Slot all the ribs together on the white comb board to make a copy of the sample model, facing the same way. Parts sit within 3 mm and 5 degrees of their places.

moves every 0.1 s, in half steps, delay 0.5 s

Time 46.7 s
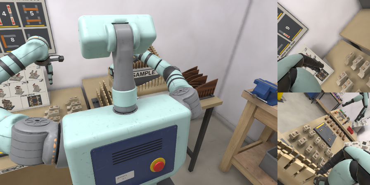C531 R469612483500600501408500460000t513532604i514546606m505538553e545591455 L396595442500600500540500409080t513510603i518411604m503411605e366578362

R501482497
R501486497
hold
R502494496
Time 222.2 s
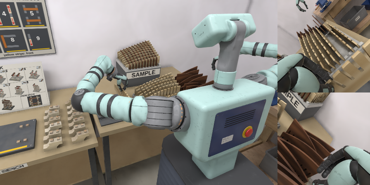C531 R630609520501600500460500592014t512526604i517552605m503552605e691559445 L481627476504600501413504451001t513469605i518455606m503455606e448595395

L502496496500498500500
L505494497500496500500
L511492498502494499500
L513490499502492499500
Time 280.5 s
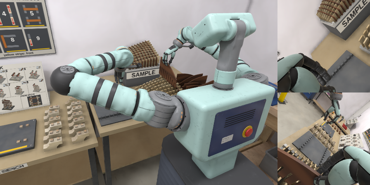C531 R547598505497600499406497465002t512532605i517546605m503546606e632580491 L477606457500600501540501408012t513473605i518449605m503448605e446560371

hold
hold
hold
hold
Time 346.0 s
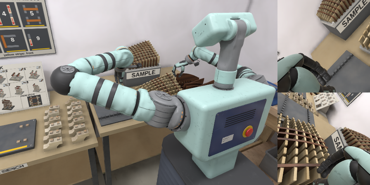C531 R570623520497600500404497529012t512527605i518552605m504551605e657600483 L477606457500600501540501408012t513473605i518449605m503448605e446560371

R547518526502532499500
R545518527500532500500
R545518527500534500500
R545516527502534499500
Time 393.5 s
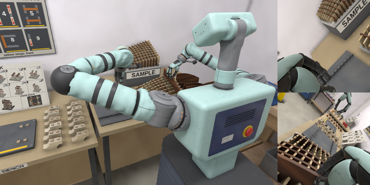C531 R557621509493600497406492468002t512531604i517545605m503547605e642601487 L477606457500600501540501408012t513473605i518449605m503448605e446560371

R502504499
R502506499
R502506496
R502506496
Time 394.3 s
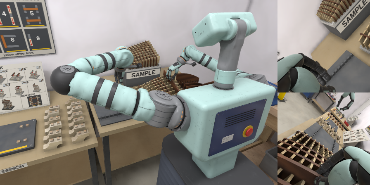C531 R557625509494600497406494468002t512532604i517545606m503547605e642603487 L477606457500600501540501408012t513473605i518449605m503448605e446560371

R501504497
hold
hold
hold
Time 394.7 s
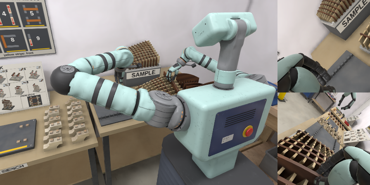C531 R557626509494600497406494468002t512532604i517545606m503547605e642604487 L477606457500600501540501408012t513473605i518449605m503448605e446560371

Rt501505499i500497499m500498500
Rt501500500i500499500m500499500
Rt500499500i500501500m500501500
Rt500499500i500502500m500502500
Rt500498500i500503500m500503500
Rt500498500i500503500m500503500
Ri500505500
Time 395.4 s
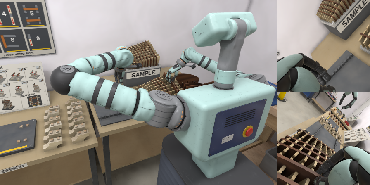C531 R557628509494600497406494468002t512531604i518545606m503547605e642605486 L477606457500600501540501408012t513473605i518449605m503448605e446560371

hold
Rt501499500i500502500m500501500
hold
hold
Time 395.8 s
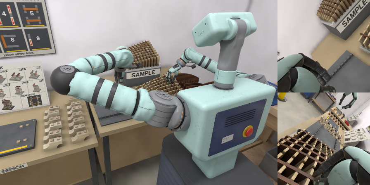C531 R557628509494600497406494468006t512530604i518547606m503549605e642605486 L477606457500600501540501408012t513473605i518449605m503448605e446560371

R502496499
hold
R501494497
hold
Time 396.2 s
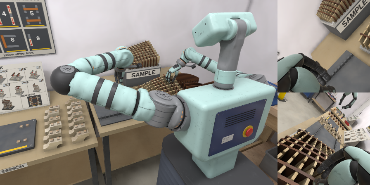C531 R557628509494600497406494468012t513527605i518551606m503551605e642605486 L477606457500600501540501408012t513473605i518449605m503448605e446560371

hold
hold
R502496499
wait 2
R501490497
R502482499
R505472501500502500500
R510466501500506500500
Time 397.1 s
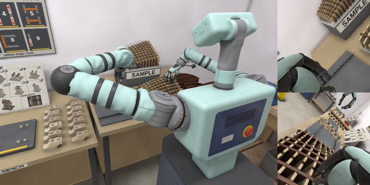C531 R557627509494600497406494468012t513527605i518551606m503551605e642604487 L477606457500600501540501408012t513473605i518449605m503448605e446560371

R519472501500514500500
R526484501500520500500
R533494502500524500500
R539500503500526500500
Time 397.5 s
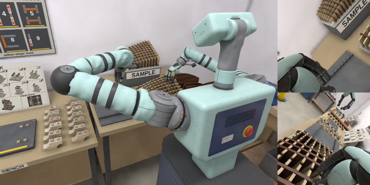C531 R557625509494600497405494468012t513527605i518551606m503551605e642603487 L477606457500600501540501408012t513473605i518449605m503448605e446560371

R542504506500530500500
R545506506500534500500
R548506507500534500500
R548506507500534500500
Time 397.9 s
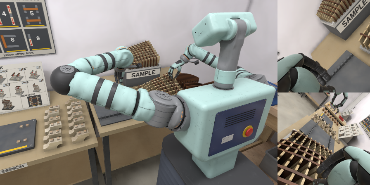C531 R561620510494600498402494479012t513527605i518551606m503551605e646600486 L477606457500600501540501408012t513473605i518449605m503448605e446560371

R548506507499534498500
R546506508499534498500
R545506506500534500500
R545506506500534500500e536492475
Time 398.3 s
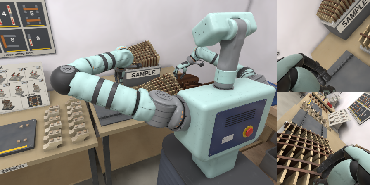C531 R571622511494600500400494504012t513527605i518551606m503551605e658600482 L477606457500600501540501408012t513473605i518449605m503448605e446560371

R545506506499534498500
R545506506501534497500
R547506505501534497500
R548506503500534500500
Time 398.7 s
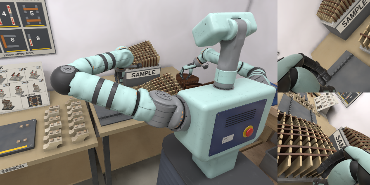C531 R581624514494600501405494530012t513527605i518551606m503551605e669597477 L477606457500600501540501408012t513473605i518449605m503448605e446560371

R547506505500534500500
R545506506499534498500
R547508505499534498500
R548508507501534497500
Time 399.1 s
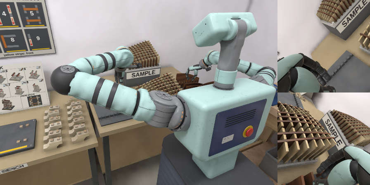C531 R591626515496600502416495554012t513527605i518551606m503551605e677593470 L477606457500600501540501408012t513473605i518449605m503448605e446560372

R542506506501532497500
R537506504500528500500
R533504502500524500500
R529502502499522498500
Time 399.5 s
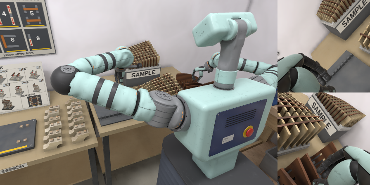C531 R602628517497600503433496574012t513527605i518551606m503551605e684588464 L477606457500600501540501408012t513473605i518449605m503448605e446560372

R523502503501518497500
R517502502502512499500
R512500500500508500500
R508500498500506500500
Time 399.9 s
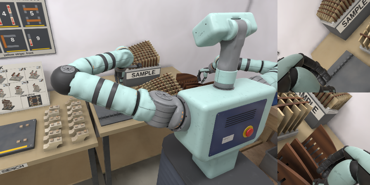C531 R611630518498600504452496588012t513527605i518551606m503551605e687583460 L477606457500600501540501408012t513473605i518449605m503448605e446560372

hold
hold
hold
R499500498
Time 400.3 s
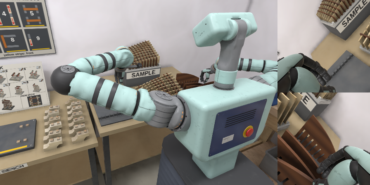C531 R615631519499600504463496593012t513527605i518551606m503551605e689580458 L477606457500600501540501408012t513473605i518449605m503448605e446560372

R499504498
R502506499
R502508499
R501508497
R501508497
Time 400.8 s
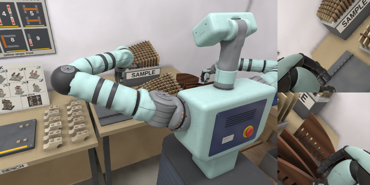C531 R616632519499600504465496594012t513527605i518551606m503551605e689580458 L477606457500600501540501408012t513473605i518449605m503448605e446560372

R499508498
R499508498
R502508499
R502508499
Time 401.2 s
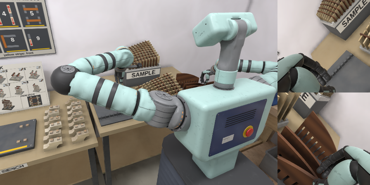C531 R616634519499600504465496594012t513527605i518551606m503551605e689581458 L477606457500600501540501408012t513473605i518449605m503448605e446560372

R499506498
hold
hold
Rt500502500i500497500m500498500
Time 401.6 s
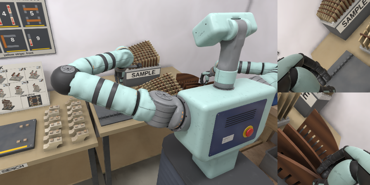C531 R616636519499600504465496594012t513527605i518551606m503551605e689583458 L477606457500600501540501408012t513473605i518449605m503448605e446560372

Rt500505500i500493500m500495500
Rt500505500m500495500
Rt500505500i500493499m500494500
Rt500501500i500496499m500494500
Rt500504499i500496499m500499499
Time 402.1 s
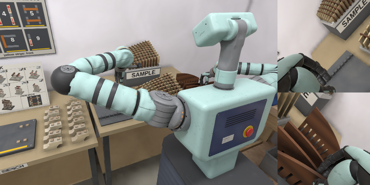C531 R616638520499600504465496594012t513527605i518551606m503551605e689584458 L477606457500600501540501408012t513473605i518449605m503448605e446560372

Rt501509497i499494498m501499498
Rt501514495i499493497m501499498
Rt501512495m501497498
Rt501512496i500492497m500496498
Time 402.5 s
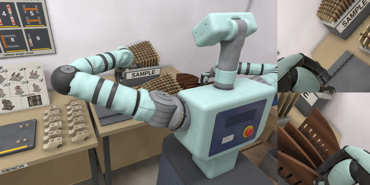C531 R616638520499600504465496593004t513530605i518546606m503547606e689584458 L477606457500600501540501408012t513473605i518449605m503448605e446560372

Ri500491497
hold
R501494497
R499490498
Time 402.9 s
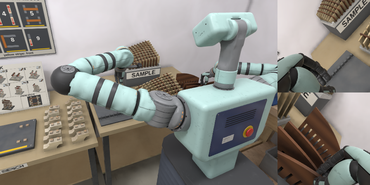C531 R616638520499600504465496593002t513531605i517545606m504547605e689584459 L477606457500600501540501408012t513473605i518449605m503448605e446560372

R499484498
R501480497
R501474497
R500468496
R500460496
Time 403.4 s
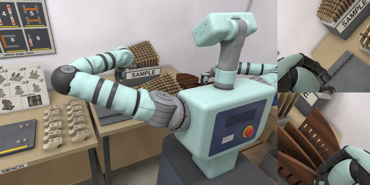C531 R616638520499600504465496594002t513531605i519545606m503546605e689584458 L477606457500600501540501408012t513473605i518449605m503448605e446560372

R498454497500498500500
R496448498
R499446498500498500500
R496450498500498500500
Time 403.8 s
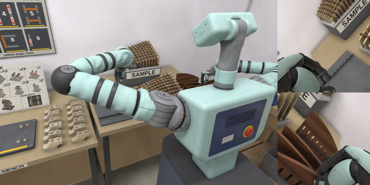C531 R616634520499600504465496594002t513531605i519544606m503546605e689582458 L477606457500600501540501408012t513473605i518449605m503448605e446560372

R494454497500496500500
R493462495500496500500t502512496m500497499
R491468496500496500500
R491474496500494500500
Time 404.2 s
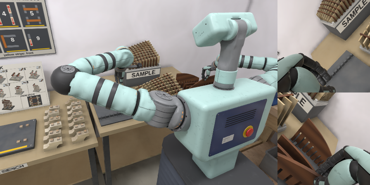C531 R615625519499600504464496593002t512531605i519544606m503546605e688576458 L477606457500600501540501408012t513473605i518449605m503448605e446560372

R493482495
R495488496500498500500
hold
hold
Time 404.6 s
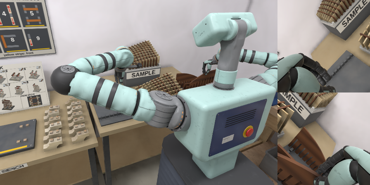C531 R614615519499600504462496592002t512531605i519544606m503546605e688573458 L477606457500600501540501408012t513473605i518449605m503448605e446560372

R498494497500498500500
R494492497500496500500
R488490495500494500500
R482488492500492500500
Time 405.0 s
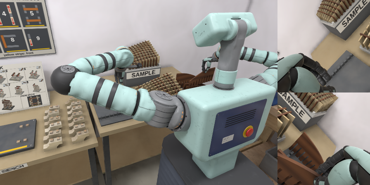C531 R612612519499600504459496591002t513531605i519544606m503547605e687573459 L477606457500600501540501408012t513473605i518449605m503448605e446560372

R479488491500488500500
R474486492501486502500t503512496
R469484490501484502500
R465482488500482500500
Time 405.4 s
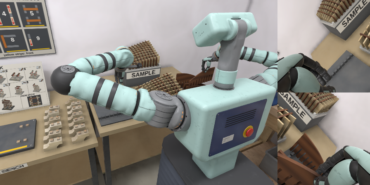C531 R612611519499600504457496590002t513531605i519544606m503547605e687573459 L477606457500600501540501408012t513473605i518449605m503448605e446560372

R458480487500478500500
R453480486501476502500
R450480485501474502500
R447480484501472502500
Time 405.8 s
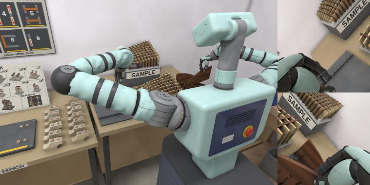C531 R607609517498600504450496587002t513531605i519544606m503547605e685576462 L477606457500600501540501408012t513473605i518449605m503448605e446560372

R446480482500472500500
R446480482500472500500
R447478484501472502500
R447478484499472503500e450518533
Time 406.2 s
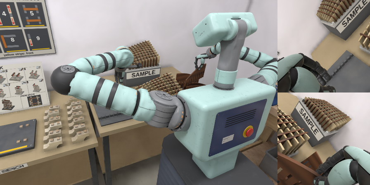C531 R597606515498600503437496577002t513531605i519544606m503546605e680580468 L477606457500600501540501408012t513473605i518449605m503448605e446560372

R445480485499472503500
R445482485501472502500
R447484484501472502500
R446484482501472502500
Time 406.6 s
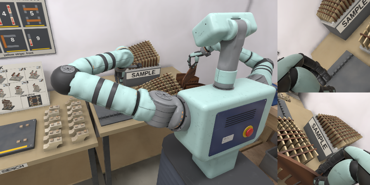C531 R585602512497600503422496562002t513531605i519544606m503546605e672583476 L477606457500600501540501408012t513473605i518449605m503448605e446560372

R446484482501474502500
R444486483500474500500
R446492482500472500500
R448500481501472502500
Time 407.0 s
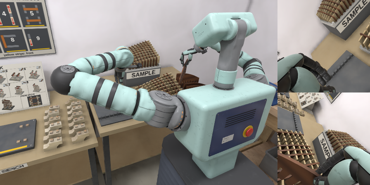C531 R573598509496600502410495543002t513531605i519544606m503546605e661586483 L477606457500600501540501408012t513473605i518449605m503448605e446560372

R448504481501472502500
R448510481501472502500e439522510
R448514481501472502500
R451516482499474503500
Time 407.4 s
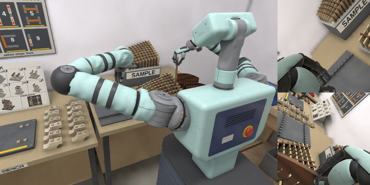C531 R560595506495600501403495523002t513531605i519544606m503546605e648587488 L477606457500600501540501408012t513473605i518449605m503448605e446560372

R454516485501476502500
R458518487501478502500
R464518489501480502500
R468518488501482502500
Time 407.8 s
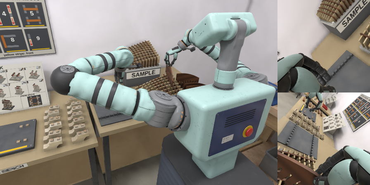C531 R548597502495600500400495501002t513531605i519544606m503546605e636589490 L477606457500600501540501408012t513473605i518449605m503448605e446560371

R473518490500486500500
R480518493500490500500
R487516494501492502500
R493512495
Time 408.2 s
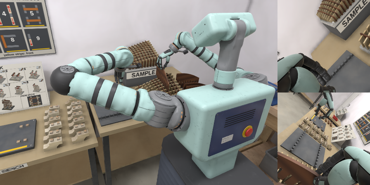C531 R537602499494600498402494482002t513531605i519544606m503546605e624593491 L477606457500600501540501408012t513473605i518449605m503448605e446560371

R496508498500498500500
R499504498500498500500
hold
hold
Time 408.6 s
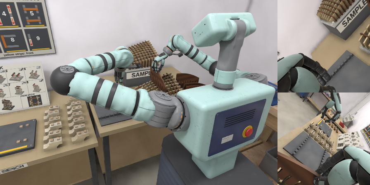C531 R530606498494600498404494471002t513531605i519544606m503546605e617596490 L477606457500600501540501408012t513473605i518449605m503448605e446560371

hold
hold
hold
hold
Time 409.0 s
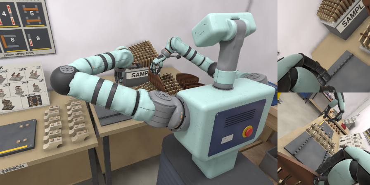C531 R529609497494600498405494468002t513531605i519544606m503546605e616597489 L477606457500600501540501408012t513473605i518449605m503448605e446560371

hold
R503496498
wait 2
R504500500500498500500
R506502499
R505502497501498502500
R503502498501496502500
R503500498
R503498498
hold
